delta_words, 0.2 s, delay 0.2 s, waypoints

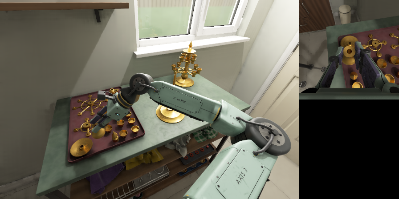R -204 378 320, -73 66 -16, -21 0 98, 26. Base. Camera 521, 0 62 79, 100 0 0

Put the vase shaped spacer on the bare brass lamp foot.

R right 35 up 34 away 24 cw 9 close 9 B500500500
